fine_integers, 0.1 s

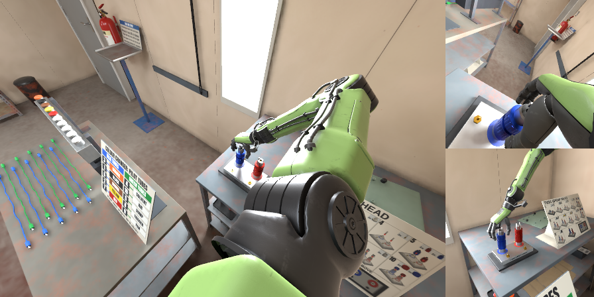R 354 -533 972, -1 1 -100, 99 -10 -1, 62, tips 15 8 124, 24 84 125, 6 85 125, -10 40 66. Base. Head -52 50. Camera 97 -62 1633, 40 -51 -77, -79 -61 0
35360,-53344,97232,-23269,-20962,-4,6169,1495,815,12432,2423,8433,12537,603,8535,12543,-990,3997,6597,0,0,0,-9089,8729

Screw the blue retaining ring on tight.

35369,-53361,97404,-22041,-22630,88,6178,1508,804,12430,2422,8453,12537,599,8577,12557,-989,4003,6582,12,2,4,-9086,8731
